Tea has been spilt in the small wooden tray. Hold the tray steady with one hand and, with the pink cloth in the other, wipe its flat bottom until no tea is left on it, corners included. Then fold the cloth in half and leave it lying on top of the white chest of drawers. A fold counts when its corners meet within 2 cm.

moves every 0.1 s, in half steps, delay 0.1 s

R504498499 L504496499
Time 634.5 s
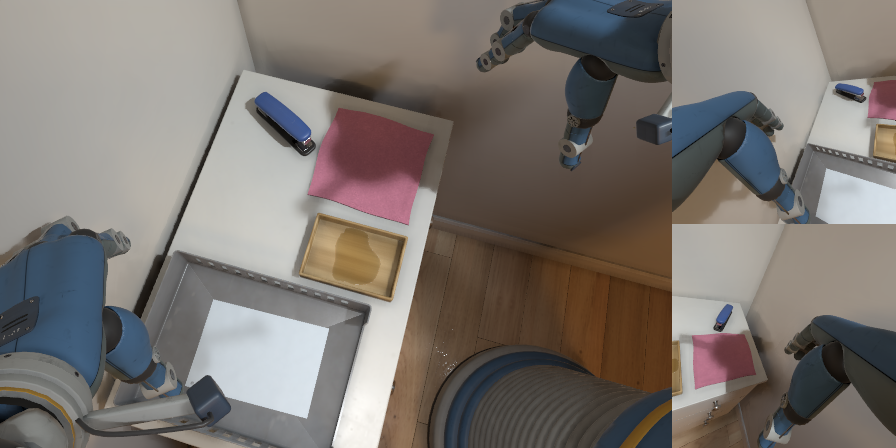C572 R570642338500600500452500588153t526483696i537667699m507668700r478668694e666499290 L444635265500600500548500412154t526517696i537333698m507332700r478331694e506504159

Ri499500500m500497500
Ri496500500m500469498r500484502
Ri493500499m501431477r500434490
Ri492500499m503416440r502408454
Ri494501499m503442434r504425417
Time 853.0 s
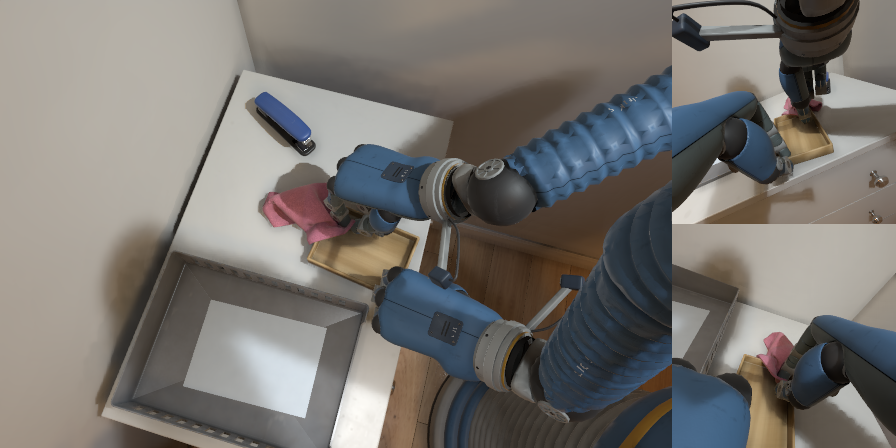C572 R509697313485599496419490558000t526563697i531588699m511572602r482569591e643588325 L528698283488595530593521469000t526438698i530412700m511428601r481431590e555540263

R503498501
R500504504
R498508507
R497508508
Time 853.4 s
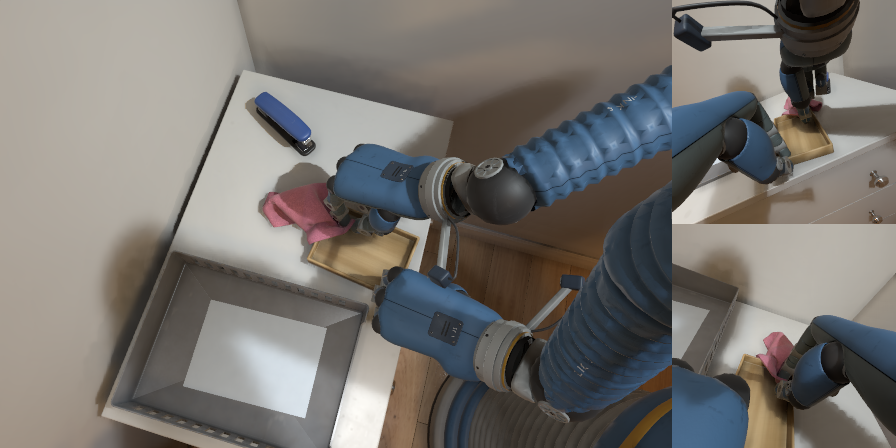C572 R509697314485599496419490558000t526563697i531588699m511572602r482569591e643588325 L528698283488595530593522469000t526438698i530412700m511428601r481431590e555540263

R495504508
R495502508
R496502506
R494502502
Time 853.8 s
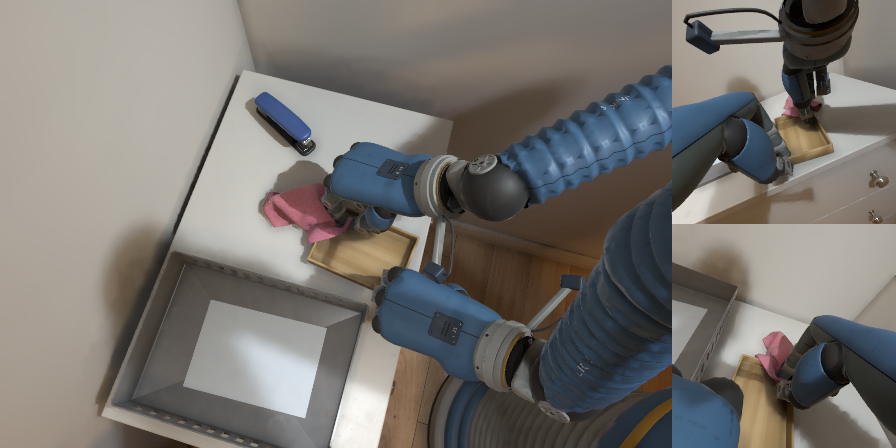C572 R507698315485599496419491558000t526563697i531588698m511572602r482569591e642589324 L528698283488595530593522469000t526438698i530412700m511428601r481431590e555540263

hold
R499500503
R504500505
R508500503
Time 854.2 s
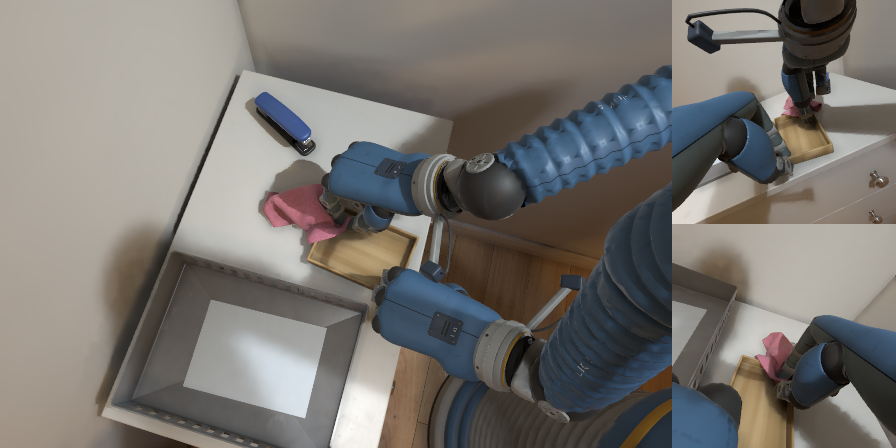C572 R507698315486599496419491558000t526563697i531588698m511572602r482569591e642589323 L528698283488595530593522469000t526438698i530412701m511428601r481431590e555540263

hold
R503500503
hold
hold
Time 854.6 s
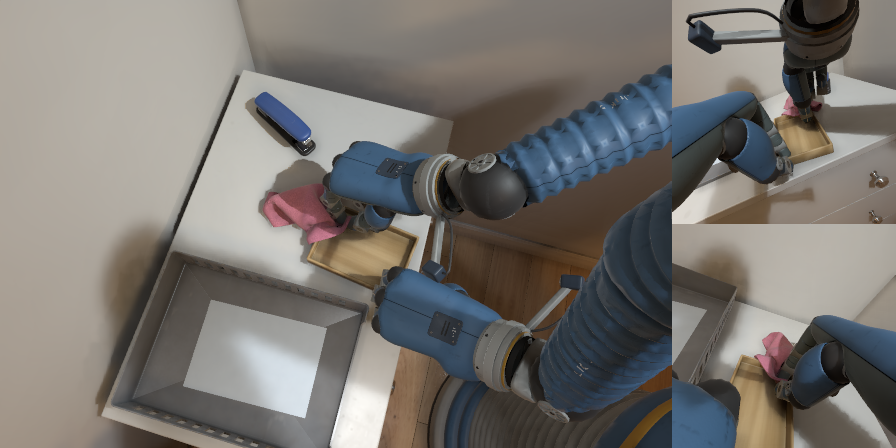C572 R507698315485599496419490558000t526563697i531588698m511572602r482569591e642589324 L528698283488595530593522469000t526438698i530412701m511428601r481431590e555540263

R501500504
hold
hold
hold
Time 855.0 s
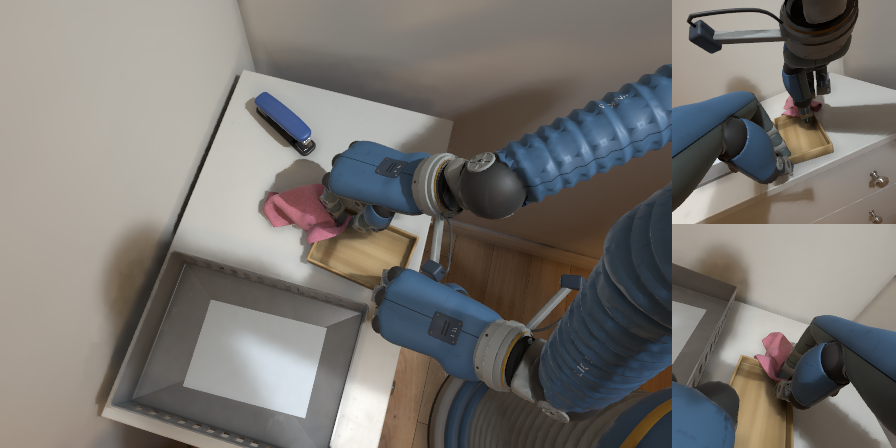C572 R507698315485599496419491558000t526563697i531588698m511572602r482569591e642589324 L528698283488595530593522469000t526438698i530412701m511428601r481431590e555540263

R502502506
R501502508
R505502507
R506502504
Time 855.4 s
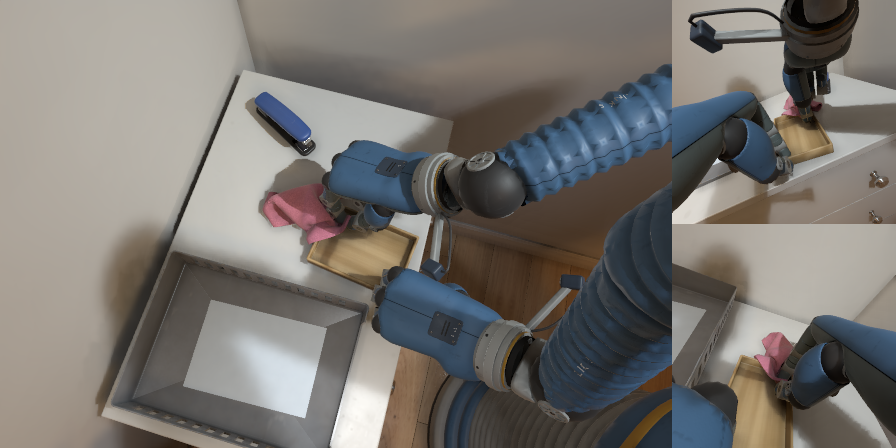C572 R507698316485599496419491558000t527563697i531588698m511572602r482569591e642589324 L528698283488595530593522469000t526438698i530412701m511428601r481431590e555540263

R503502501
R500502500
R504502494
R511496489 Lt501493498
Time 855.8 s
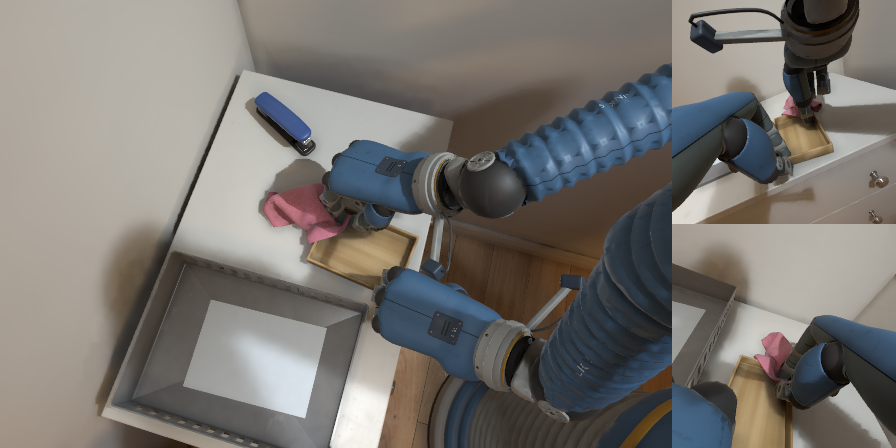C572 R507698316485599496419490558000t526563697i531588698m511572602r482569591e642589324 L528698283488595530593522469000t526438698i530412701m511428601r481431590e555540263

R510476487502502499500
R509452490503504497500
R501420497504506494500e490450491
R497400499505506490500e485436484
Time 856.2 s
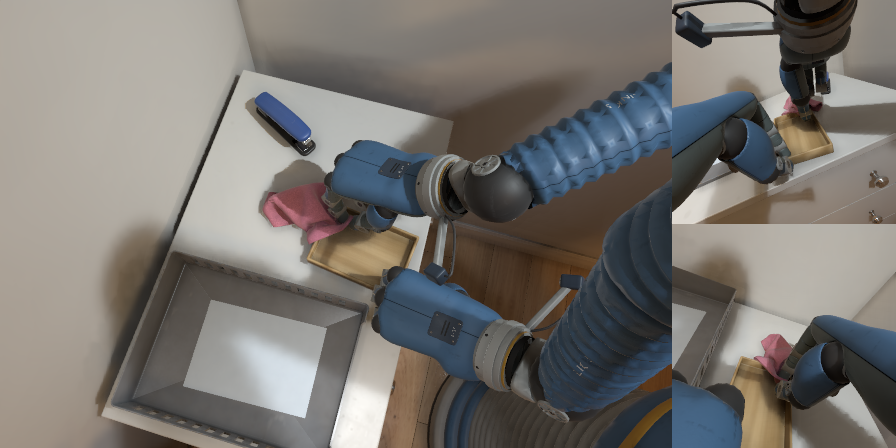C572 R508693314486599497420490559000t526563697i531588698m511572602r482569591e642584324 L528698283488595530593521469000t526438698i530412701m511428601r481431590e555540263

R493384505505508490500e481428479
R492374507506508487500e480428476
R491366510506508487500
R492364512506508487500
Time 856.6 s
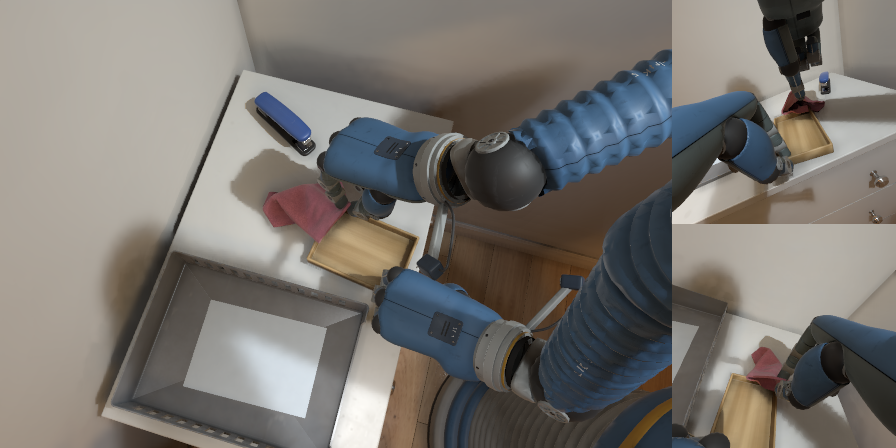C572 R506674316492600501422493563000t526563697i531588698m511572602r482569591e640571321 L528698283488595530593521469000t526438698i530412701m511428601r481431590e555540263

R498366516506510487500e481428467
R506368521508512486500e486436469
R516372530509512486500e492440473
R524378534509512486500e494444474
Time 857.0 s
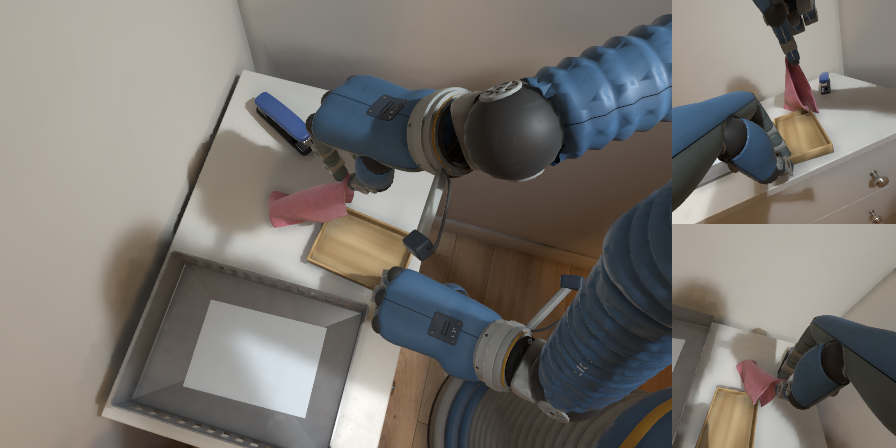C572 R507653320499600505426496567000t526563697i531588698m511572602r482569591e638559316 L528698283488595530593522469000t526438698i530412701m511428601r481431590e555540263

R532386539509512486500e498448477
R539396540507512484500e501454480
R546416542508510486500e506462489
R552436540506510487500e512470498
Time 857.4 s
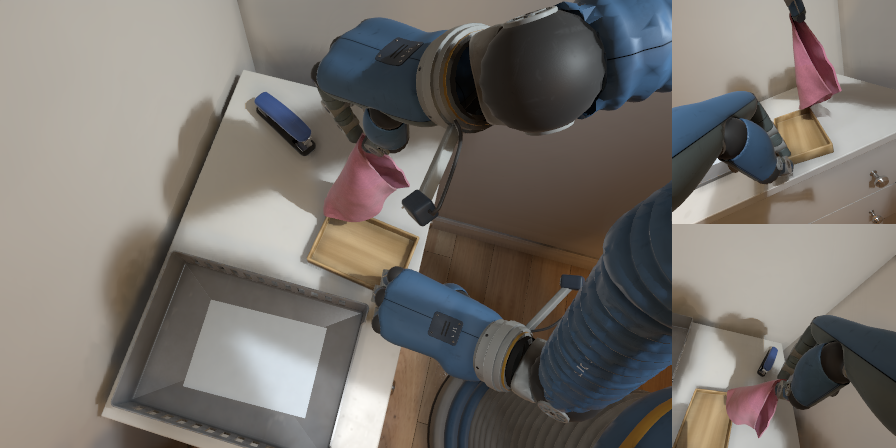C572 R512638325506599508430498571000t526563697i531588698m511572602r482569591e639551314 L528698283488595530593522469000t526438698i530412701m511428601r481431590e555540263

R558460538506508489500e515480505
R556478534505508490500e516490509
R542488525
hold
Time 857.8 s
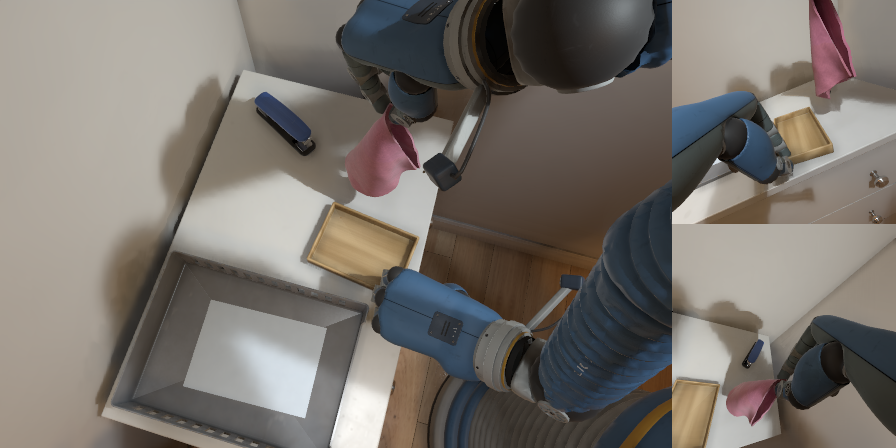C572 R521632332512599511433500575000t526563697i531588698m511572602r482569591e644544315 L528698283488595530593522469000t526438698i530412701m511428601r481431590e555540263

hold
Rt501507498i500494498m500500499r500500499
R504496499502500499500t501503499i500498499
Rt501502500i500499500
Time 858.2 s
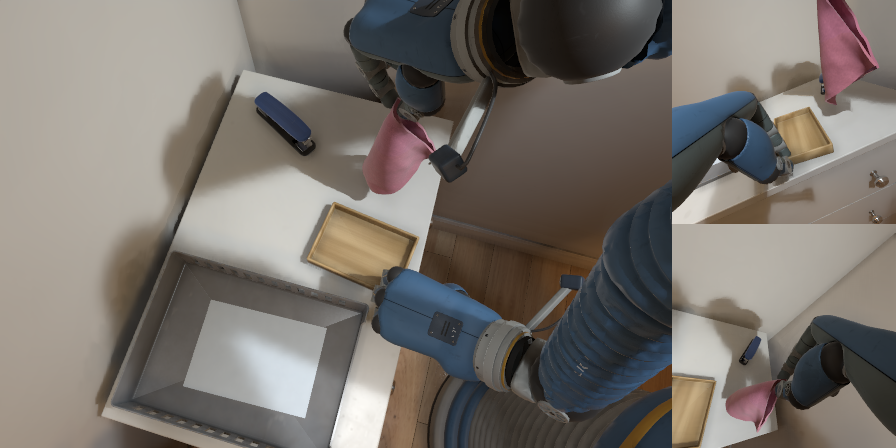C572 R522631333513599511434501575000t526563697i530589698m511572601r482569590e644544315 L528698283488595530593521469000t526438698i530412701m511428601r481431590e555540263

Ri500499500m500500501r500500501
hold
hold
Rt501503499i500497499
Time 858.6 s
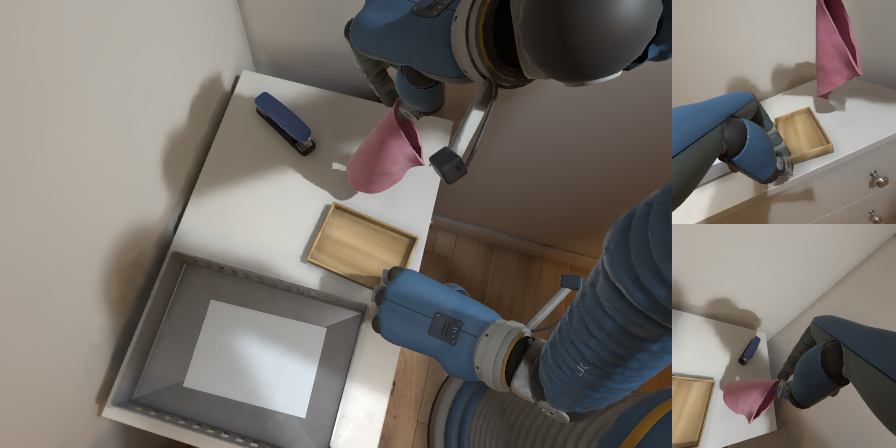C572 R522631333513598511434500575000t526562697i530590699m511572602r482569591e644544315 L528698283488595530593522469000t526438698i530412701m511428601r481431590e555540263

Rm500499501
hold
hold
hold
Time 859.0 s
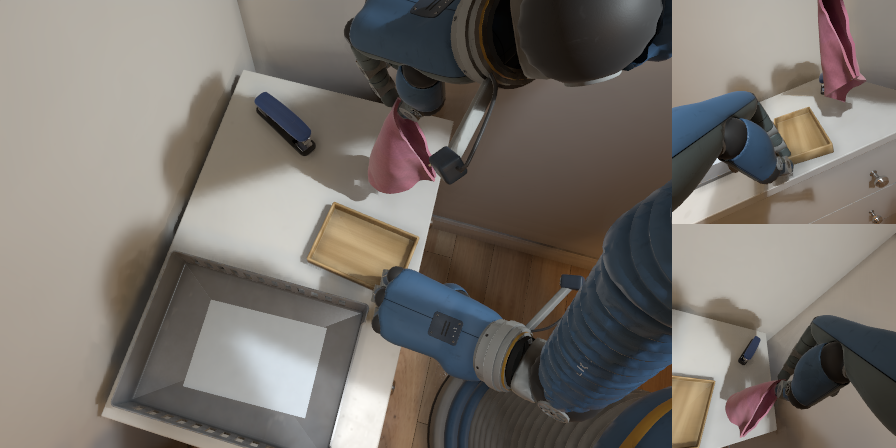C572 R522631333513598511434500575000t526562697i530589699m511571602r482569591e644544315 L528698283488595530593522469000t526438698i530412701m511428601r481431590e555540263

hold
hold
hold
hold
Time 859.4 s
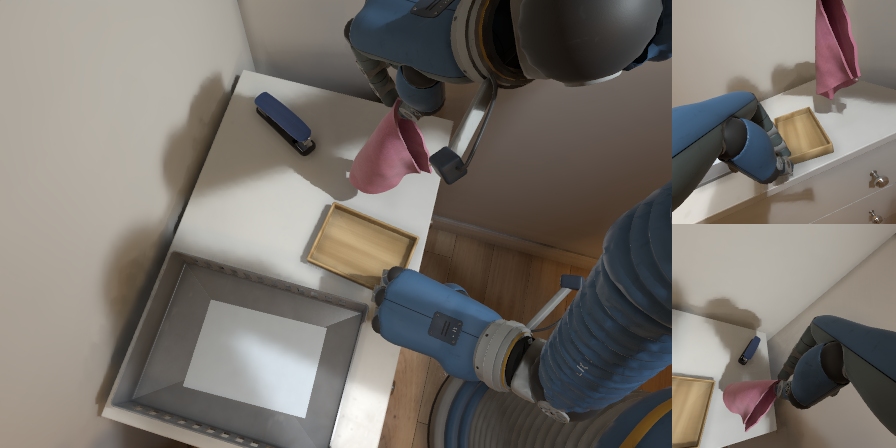C572 R522631333513598511434500575000t526562697i530589699m511571602r482569591e644544315 L528698283488595530593522469000t526438698i530412701m511428601r481431590e555540263

hold
hold
Li502510496
hold
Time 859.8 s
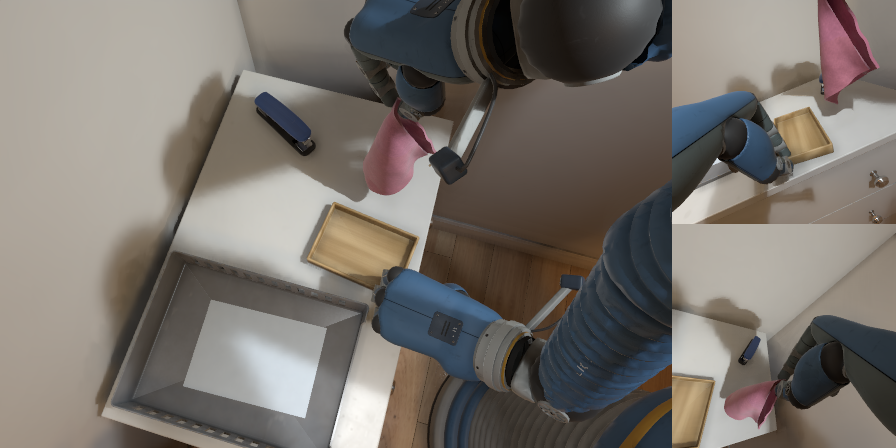C572 R522631333513598511434500575000t526562697i530589699m511571602r482569591e644544315 L528698283488595530593522469000t526438698i530412701m511428602r481431590e555540263

hold
hold
hold
hold
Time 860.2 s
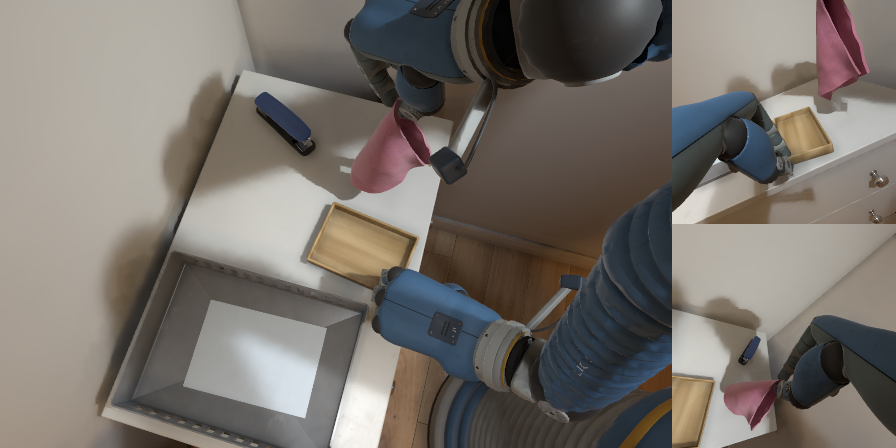C572 R522631333513598511434500575000t526562697i530589699m511571602r482569591e644544315 L528698283488595530593521469000t526438698i530412700m511428602r481431590e555540263

hold
hold
hold
hold
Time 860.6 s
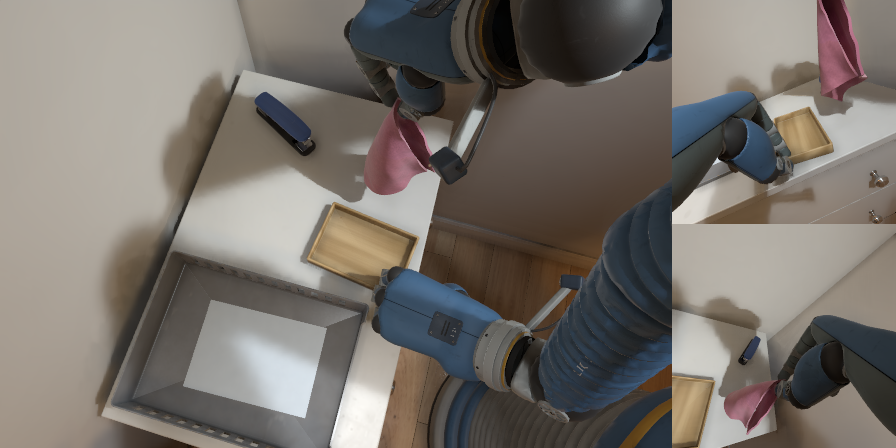C572 R522631333513598511434500575000t526562697i530589699m511571602r482569591e644544315 L528698283488595530593521469000t526438698i530412700m511428602r481431590e555540263

hold
hold
hold
hold
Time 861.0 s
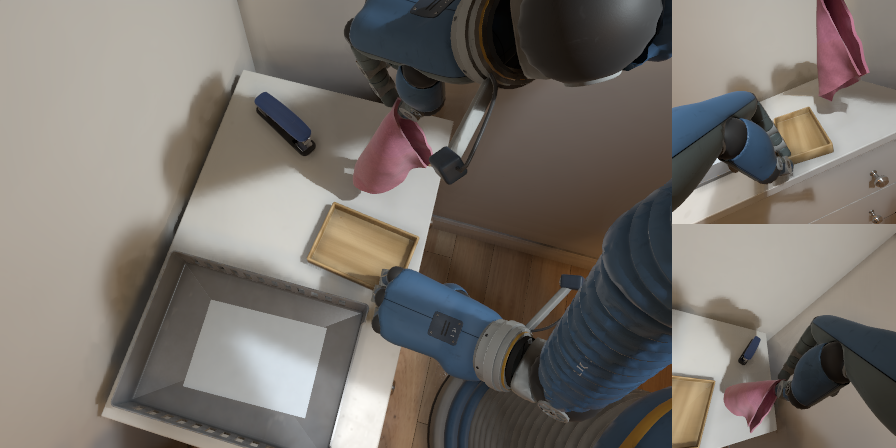C572 R522631333513598511434500575000t526562697i530589699m511571602r482569591e644544315 L528698283488595530593521469000t526438698i530412700m511428602r481431590e555540263

hold
hold
hold
hold
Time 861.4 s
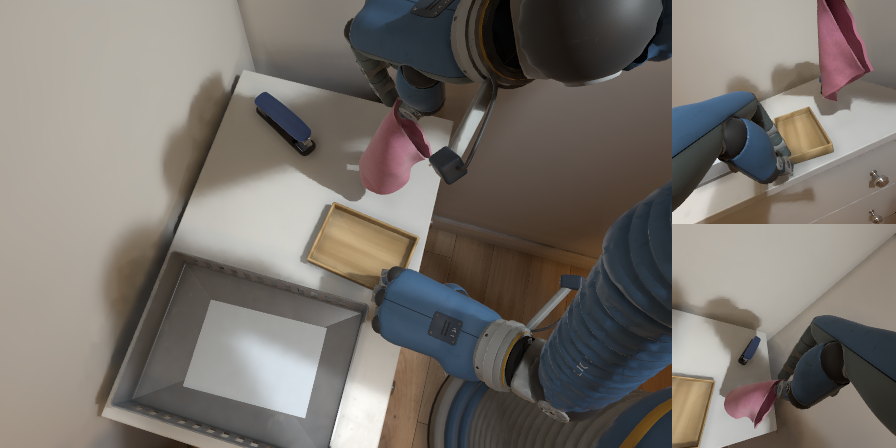C572 R522631333513598511434500575000t526562697i530589699m511571602r482569591e644544315 L528698283488595530593521469000t526438698i530412700m511428602r481431590e555540263

hold
hold
hold
hold
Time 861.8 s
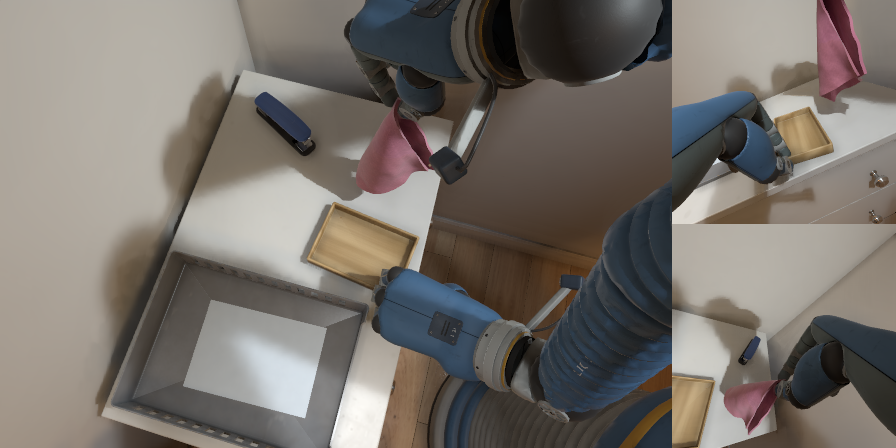C572 R522631333513598511434500575000t526562697i530589699m511571602r482569591e644544315 L528698283488595530593521469000t526438698i530412700m511428602r481431590e555540263

hold
hold
hold
hold
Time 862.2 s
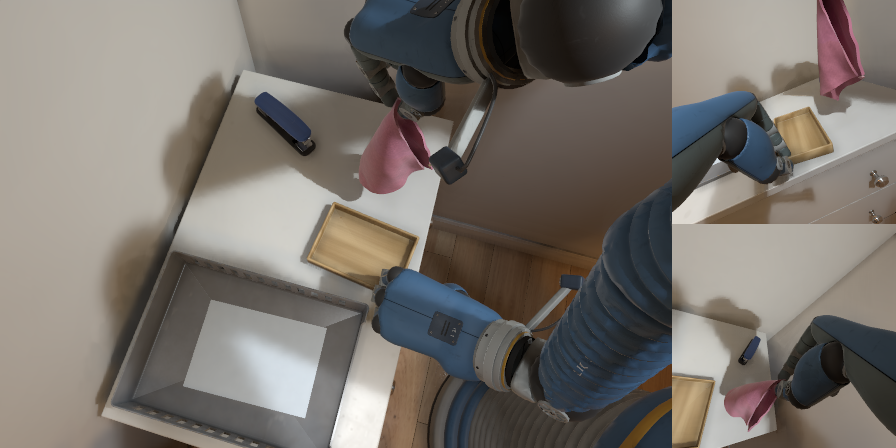C572 R522631333513598511434500575000t526562697i530589699m511571602r482569591e644544315 L528698283488595530593521469000t526438698i530412700m511428602r481431590e555540263

hold
hold
hold
hold
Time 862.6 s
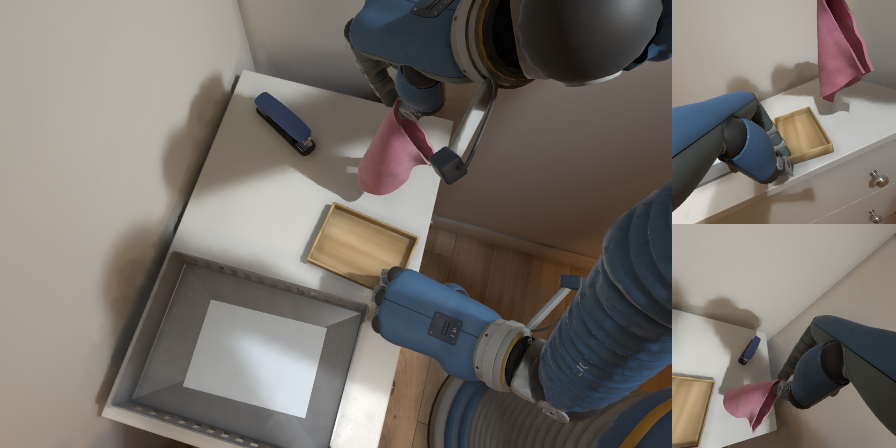C572 R522631333513598511434500575000t526562697i530589699m511571602r482569591e644544315 L528698283488595530593521469000t526438698i530412700m511428602r481431590e555540263

hold
hold
hold
hold
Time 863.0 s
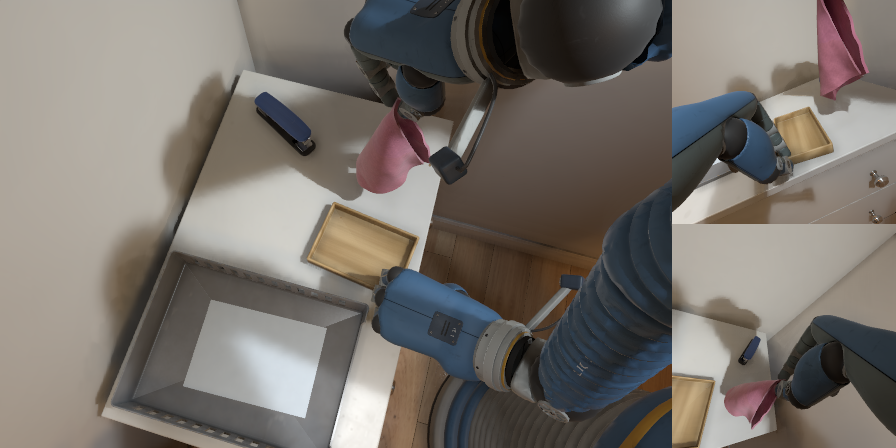C572 R522631333513598511434500575000t526562697i530589699m511571602r482569591e644544315 L528698283488595530593521469000t526438698i530412700m511428602r481431590e555540263

hold
hold
hold
hold
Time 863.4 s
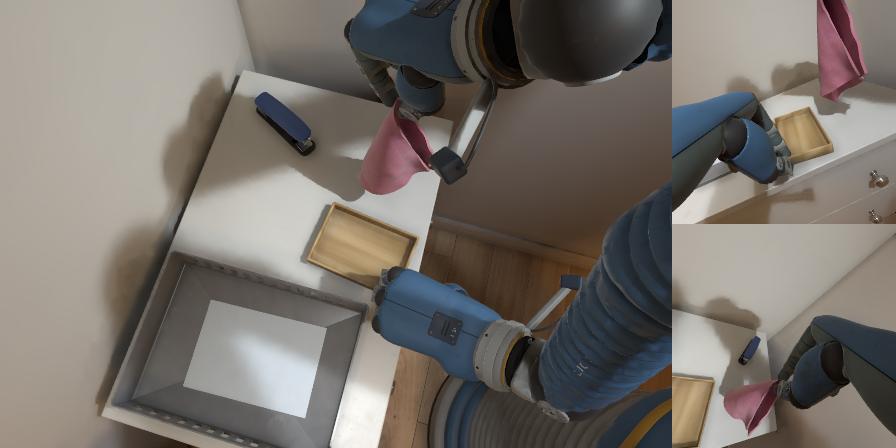C572 R522631333513598511434500575000t526562697i530589699m511571602r482569591e644544315 L528698283488595530593521469000t526438698i530412700m511428602r481431590e555540263

hold
hold
hold
hold
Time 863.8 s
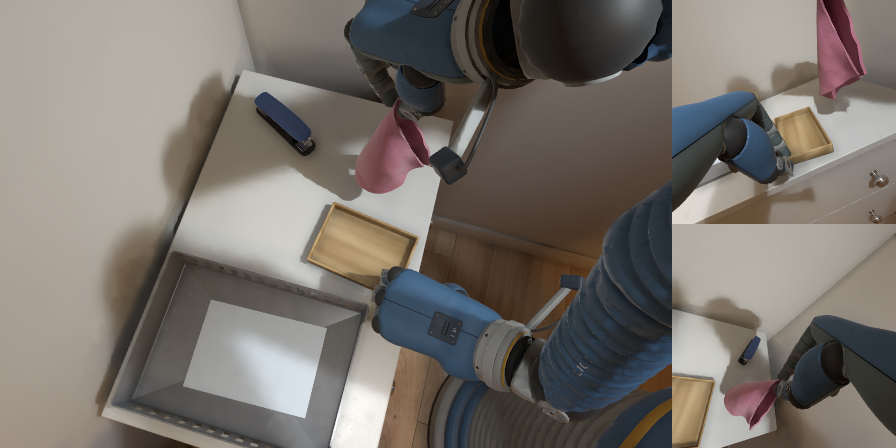C572 R522631333513598511434500575000t526562697i530589699m511571602r482569591e644544315 L528698283488595530593521469000t526438698i530412700m511428602r481431590e555540263

hold
hold
hold
hold
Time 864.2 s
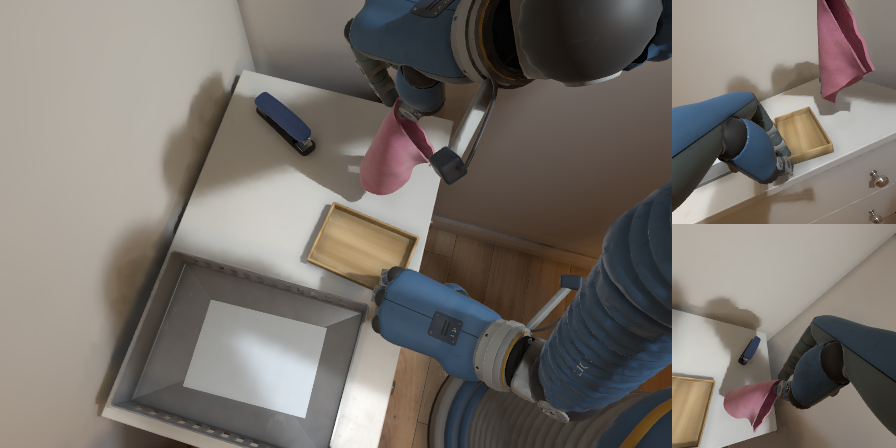C572 R522631333513598511434500575000t526562697i530589699m511571602r482569591e644544315 L528698283488595530593521469000t526438698i530412700m511428602r481431590e555540263

hold
hold
hold
hold
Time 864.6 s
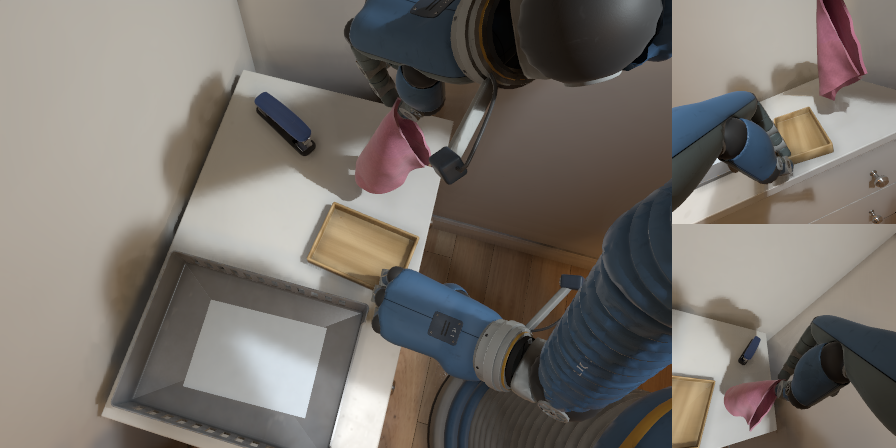C572 R522631333513598511434500575000t526562697i530589699m511571602r482569591e644544315 L528698283488595530593521469000t526438698i530412700m511428602r481431590e555540263

hold
hold
hold
hold
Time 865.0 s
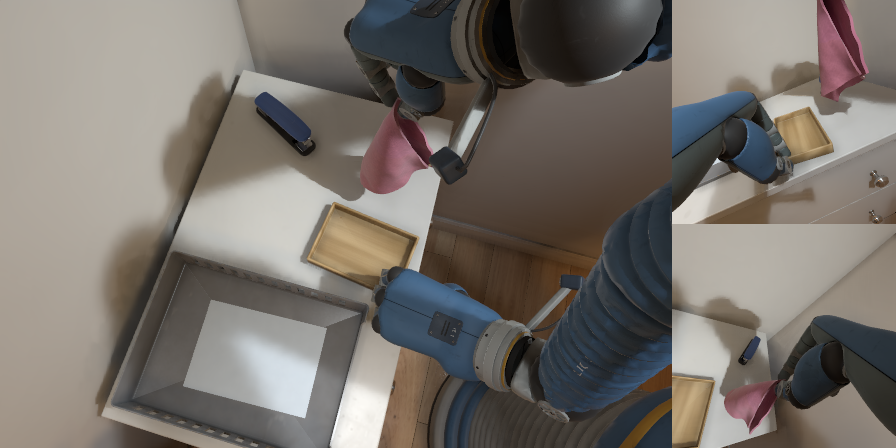C572 R522631333513598511434500575000t526562697i530589699m511571602r482569591e644544315 L528698283488595530593521469000t526438698i530412700m511428602r481431590e555540263

hold
hold
hold
hold
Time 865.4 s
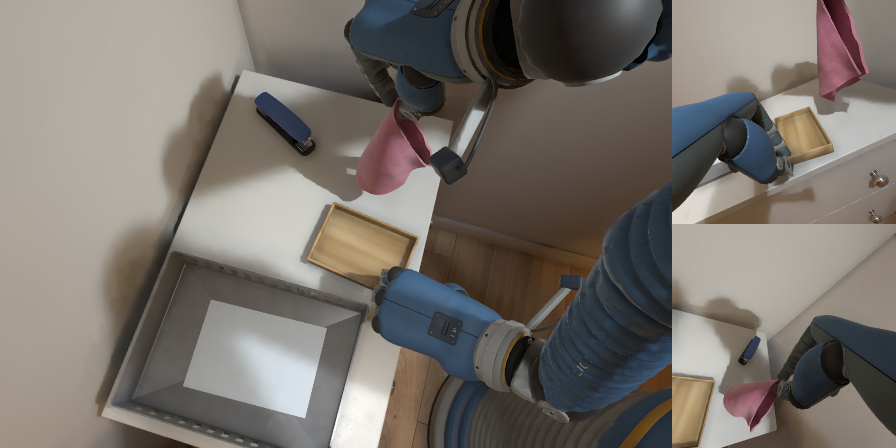C572 R522631333513598511434500575000t526562697i530589699m511571602r482569591e644544315 L528698283488595530593521469000t526438698i530412700m511428602r481431590e555540263

hold
hold
hold
hold
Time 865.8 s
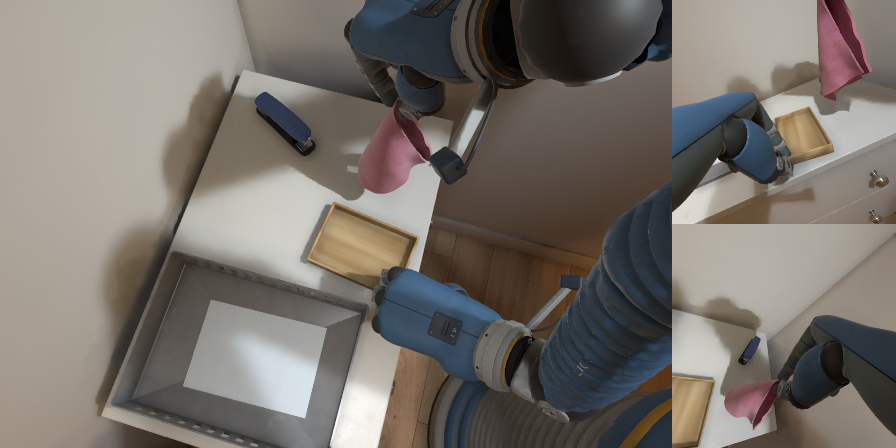C572 R522631333513598511434500575000t526562697i530589699m511571602r482569591e644544315 L528698283488595530593521469000t526438698i530412700m511428602r481431590e555540263

hold
hold
hold
hold
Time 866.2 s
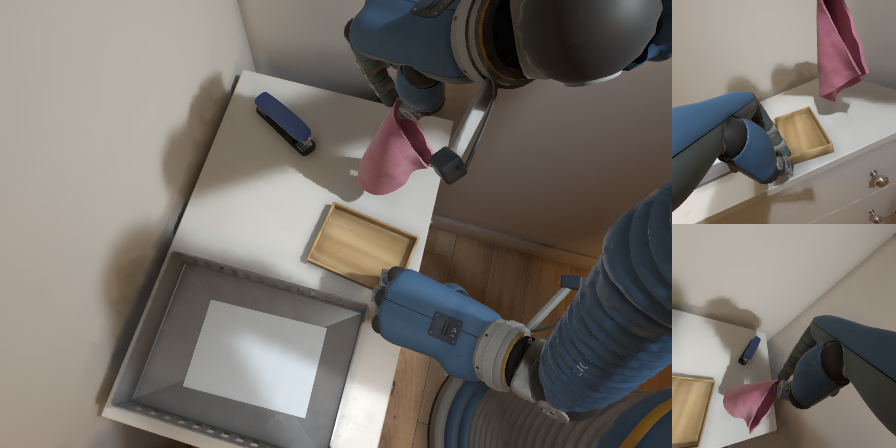C572 R522631333513598511434500575000t526562697i530589699m511571602r482569591e644544315 L528698283488595530593521469000t526438698i530412700m511428602r481431590e555540263

hold
hold
hold
hold
